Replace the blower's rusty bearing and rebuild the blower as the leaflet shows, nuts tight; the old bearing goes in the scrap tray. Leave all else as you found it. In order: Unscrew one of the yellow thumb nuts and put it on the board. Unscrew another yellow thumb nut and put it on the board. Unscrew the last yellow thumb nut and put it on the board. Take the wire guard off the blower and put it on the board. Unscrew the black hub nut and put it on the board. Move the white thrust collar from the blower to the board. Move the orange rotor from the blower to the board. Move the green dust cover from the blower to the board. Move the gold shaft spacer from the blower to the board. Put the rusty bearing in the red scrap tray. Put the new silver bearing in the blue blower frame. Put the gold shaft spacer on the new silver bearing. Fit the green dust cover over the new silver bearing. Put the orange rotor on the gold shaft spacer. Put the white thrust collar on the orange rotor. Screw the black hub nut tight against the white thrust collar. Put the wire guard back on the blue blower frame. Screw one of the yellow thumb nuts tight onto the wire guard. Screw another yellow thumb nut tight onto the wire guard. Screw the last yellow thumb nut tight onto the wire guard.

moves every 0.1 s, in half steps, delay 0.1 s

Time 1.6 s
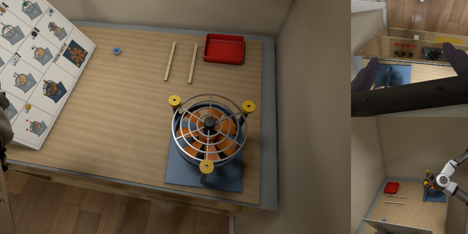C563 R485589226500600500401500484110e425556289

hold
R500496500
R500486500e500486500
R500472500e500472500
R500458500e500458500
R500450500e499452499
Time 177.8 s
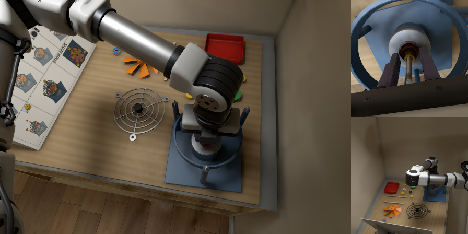C563 R514629297500600500599500488034e432551331

hold
hold
hold
hold
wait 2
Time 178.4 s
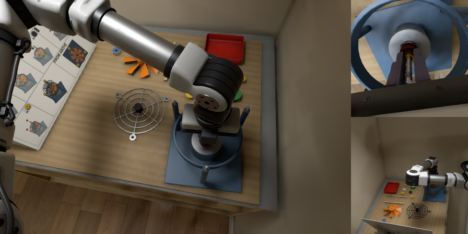C563 R514629297500600500599500488014e432551331

hold
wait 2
R500478500
R500454500
R503436501
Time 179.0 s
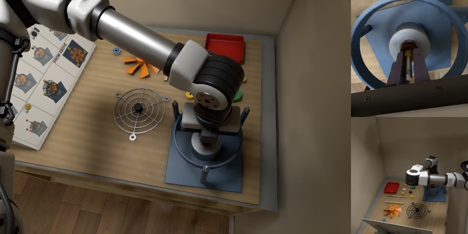C563 R514625297500600500599500488014e432549331

R503432503
R503436503
R501444502
R500466500
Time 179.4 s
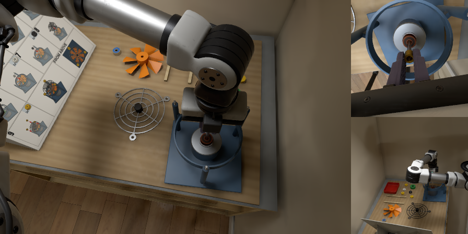C563 R514611298500600500599500488014e430542329

R500486500
hold
hold
R494494515
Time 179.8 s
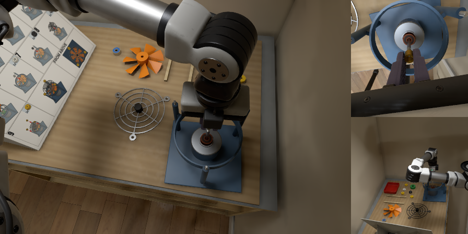C563 R514610298500600500599500488014e430541329

R488492534
R480508566
R474530591
R467546610e449542498
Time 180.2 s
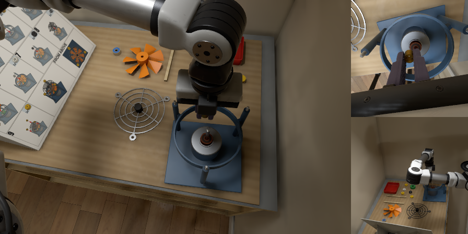C563 R510612309500600500599500488014e423544329

R463550616
R461554616
R465554615
R467558615
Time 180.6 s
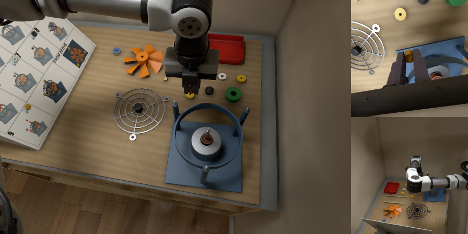C563 R503623333500600500599500488014e414552328

R468562612
R469572609
R473582602
R481582576
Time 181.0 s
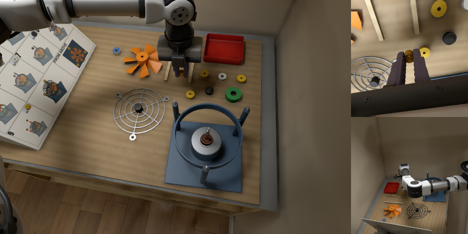C563 R497637355500600499599500488014e413560329

R491572547
R497552522
R500534506500500500520
R500516500
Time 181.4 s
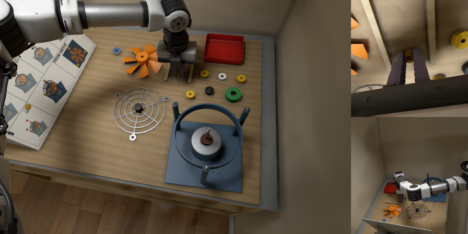C563 R496649361500600500599500488014e414567329

hold
hold
hold
hold
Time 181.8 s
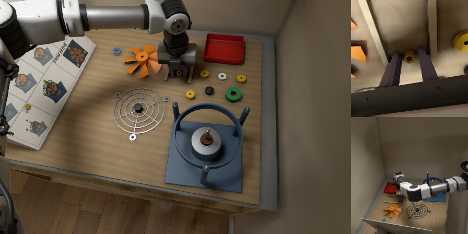C563 R495649361500600500599500488034e414567329

hold
hold
R499474498500500500513
R502446493
R508416474
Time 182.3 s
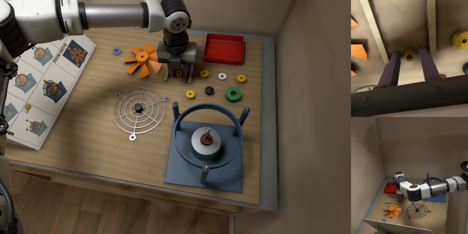C563 R495644361499600500599500488041e414564329

R519404449
R523402425
R526412407
R528422396
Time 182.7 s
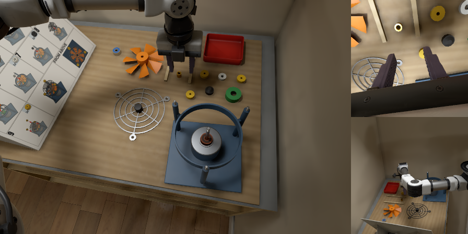C563 R500625347500600500599500488047e412553328

R531428391e509460497
R532432388e516464499
R532436388e525462500
R533448385e539464502
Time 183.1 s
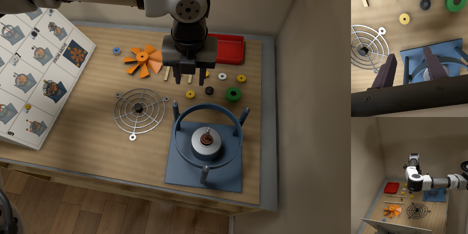C563 R506610322500600500599500488047e415545327

R533462385e546470504
R530490395e549484507
R525520411e549500509
R520558434e544520513
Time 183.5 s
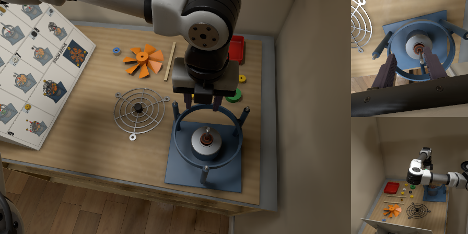C563 R511608304499600500599501488047e425541328

R514580455e536532513
R509578476e529538511
R504562488
R501534497
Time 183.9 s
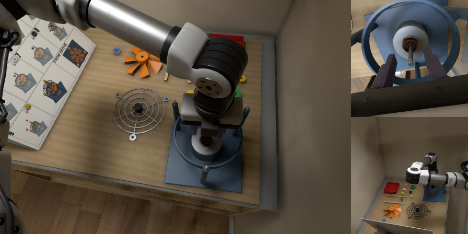C563 R513623298499600500599501488047e431547331

R500512500
hold
hold
R502514499
R503528501
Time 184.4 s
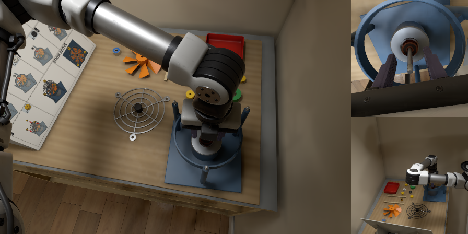C563 R513625298500600500599500488047e431549331

R502534499
R500528500
R500516500
hold
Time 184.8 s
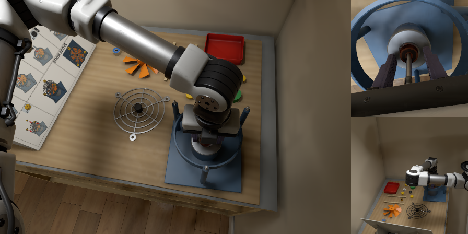C563 R514631297499600500599501488047e433551331

R500500500
R500500500500500500460
R500500500500500500460
R500500500500500500460
hold
R500500500500500500464
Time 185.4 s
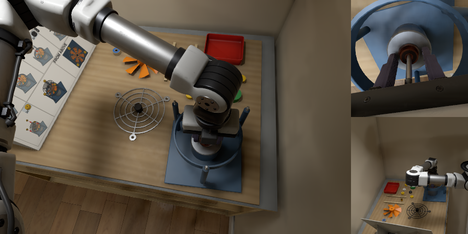C563 R514631298499600500599500488030e433551331

hold
hold
hold
R500480500
R500460500
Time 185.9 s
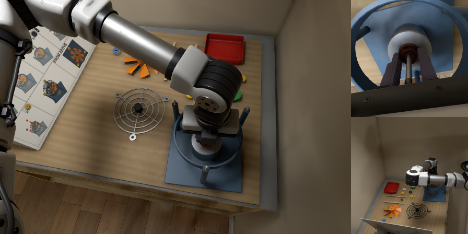C563 R514630297499600500599500488029e432551331

R500446500
R499442498
R502440499
R503438501
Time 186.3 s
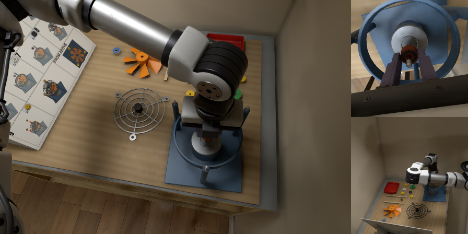C563 R514619297500600500599500488029e431545330

R501444502
R501452502
R501472502
hold
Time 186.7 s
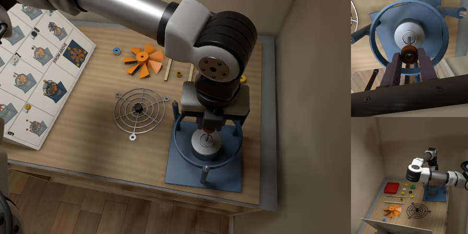C563 R514609298500600500599500488029e429540329

hold
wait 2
R503498516
R506498538
R513508571
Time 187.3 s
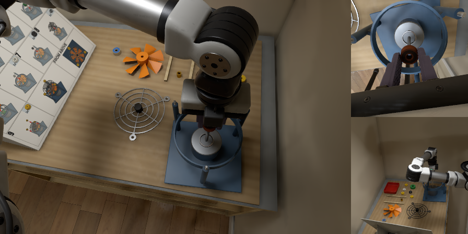C563 R514609300499600500599500487029e429540329

R519522599
R520534618502500499500
R519538626e505538509
R517540627
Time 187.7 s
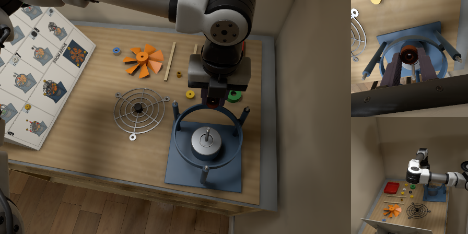C563 R518614320499600499599501488029e429546330

R517542625
R521540626
R524540627
R524544627
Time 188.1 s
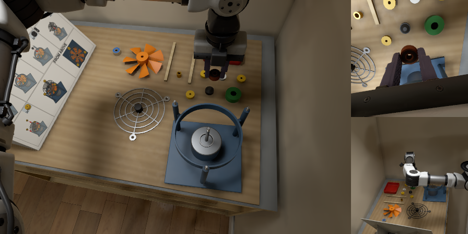C563 R522622345499600499599500487029e435553332

R522548623
R524548621
R525544618
R520538599
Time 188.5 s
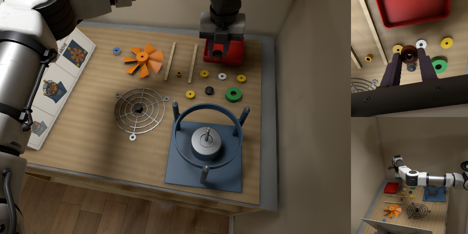C563 R527631370499600499599500488029e448562332

R513534570
R508520535
R504508513
hold
